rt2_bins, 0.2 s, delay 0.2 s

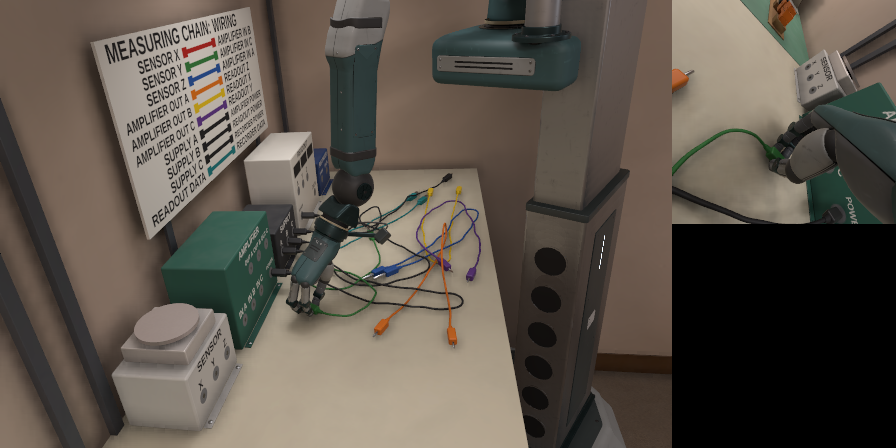R 200 510 16, 21 0 -98, 1 100 0, 8, tips 15 36 124, 23 58 125, 6 59 124. Base. Camera -395 1036 567, 62 -65 -44, -75 -66 -9

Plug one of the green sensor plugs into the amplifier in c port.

0 128 128 131 128 127 129 255 128 128 128 128 128 128 128 128 128 128 128 128
